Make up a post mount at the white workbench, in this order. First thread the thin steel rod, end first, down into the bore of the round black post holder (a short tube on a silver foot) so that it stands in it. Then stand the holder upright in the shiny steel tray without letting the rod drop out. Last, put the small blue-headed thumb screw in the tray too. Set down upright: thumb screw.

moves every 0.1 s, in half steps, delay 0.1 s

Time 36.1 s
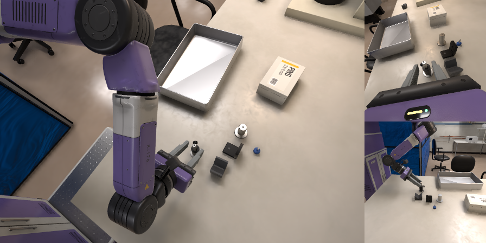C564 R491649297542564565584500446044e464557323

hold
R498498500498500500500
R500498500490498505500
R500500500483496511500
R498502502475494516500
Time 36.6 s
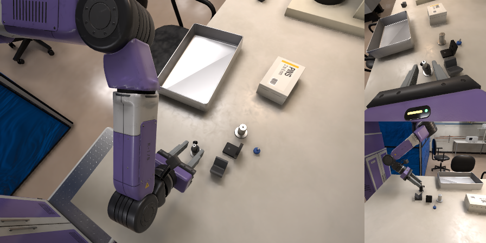C564 R491649297539568562585500447044e465556327

R498504502469492518500
R500504502467492518500
R498506500467492518500
R498506500467494518500
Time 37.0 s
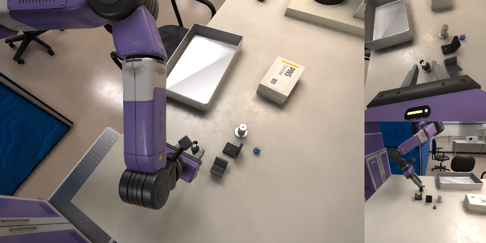C564 R491651297526585546587500451044e467555343

R498506502465492518500
R498508502465492516500
R498512500467492516500
R500512500467492514500
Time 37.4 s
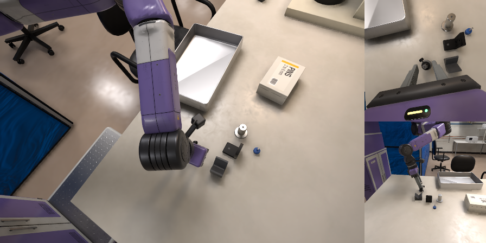C564 R491653297512596524590500456044e466557361

R500512500467494514500
R498510500473496512500
R498508500481496509500
hold
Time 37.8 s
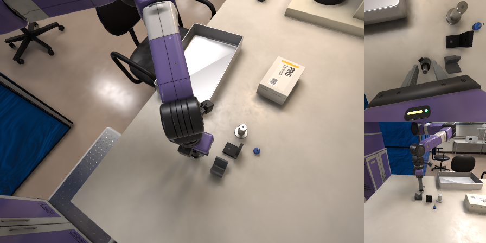C564 R491656297502600505592500460044e464562371

R498500502496498500500
R498498500
hold
hold
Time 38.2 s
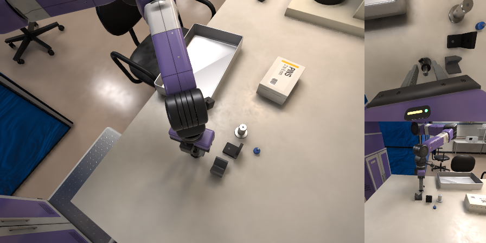C564 R491656297500600500592500462044e463564374

hold
R498498500500500500460
R498498500500500500460
R498496500500500500460
R498496500500500500471
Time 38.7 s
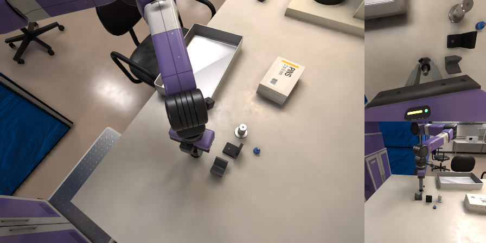C564 R491656297500600500592500462025e463564374

hold
hold
R498482500500502500500
R498456500500506500500
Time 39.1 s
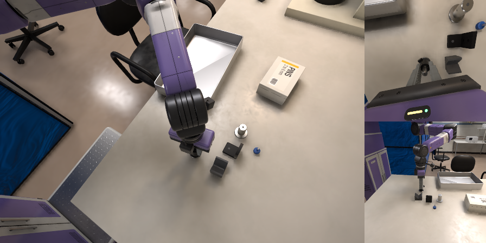C564 R491656297500600500592500461025e463564374

R501430508500508500500
R501412520500512500500
R503418544500514500500
R505442570502514500500
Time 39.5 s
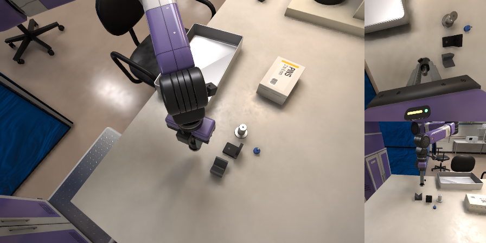C564 R491641300500600499589499454025e462556378

R506466592502514500500
R507484598500514502500
R509494600500512502500
R509498602500510500500
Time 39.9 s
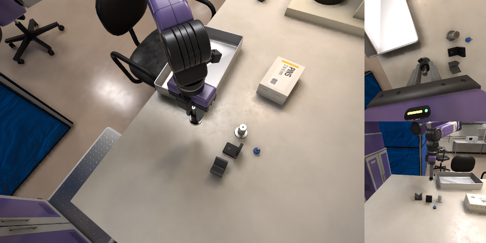C564 R493635323500600500583500444025e453550396

R509496602500512500500
R509496602500512500500
R509498598502512500500
R506502596502512500500
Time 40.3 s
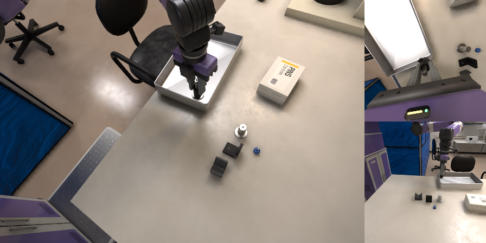C564 R496635345500600500578500437025e443550410

R505508580500510500500
R504520554500508500500
R502520528
R501508512502502500500
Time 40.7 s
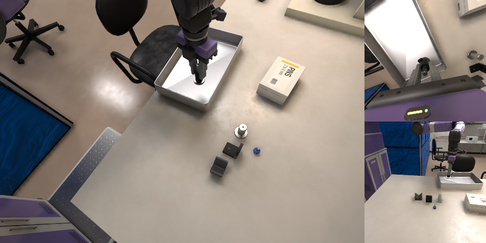C564 R497639358500600500574500432025e437553416

hold
hold
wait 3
R500496496
hold
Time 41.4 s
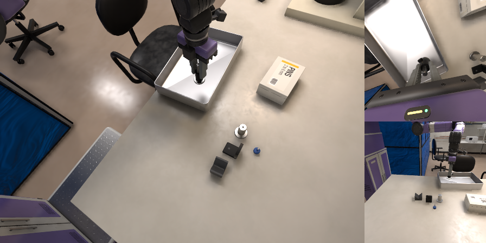C564 R497640359500600500573500432025e437553416

hold
hold
R500520500
R500544500
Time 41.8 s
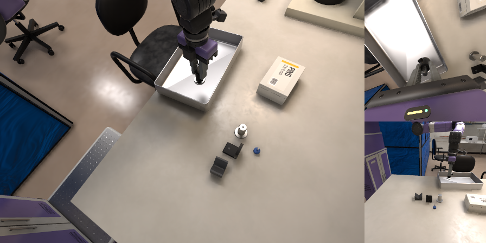C564 R497640358500600500573500432025e438553416

R498556498
R498556498
R498544498
R500526500
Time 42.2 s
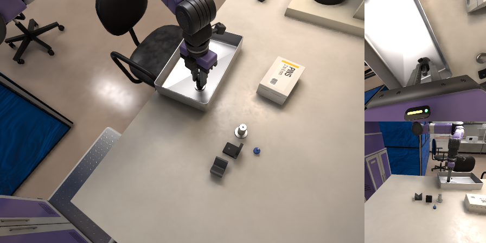C564 R497653358499600500573500432025e439561415

R498510500
hold
hold
R500496500
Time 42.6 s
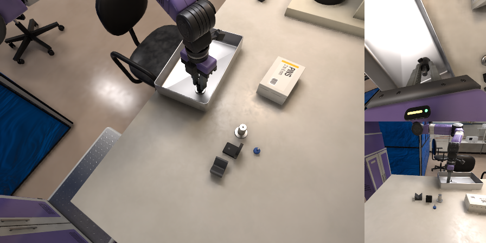C564 R497655358500600500573500432025e439562415

R500498500500500500520
hold
hold
hold
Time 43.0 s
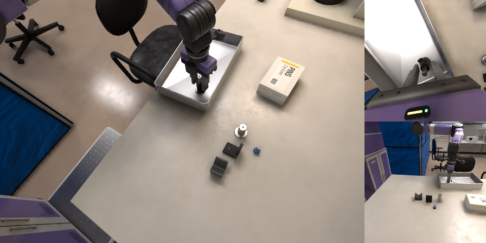C564 R497656358500600500573500432045e439562415

R498492498
R498468500
R500440500500502500500
R502416496502514498500
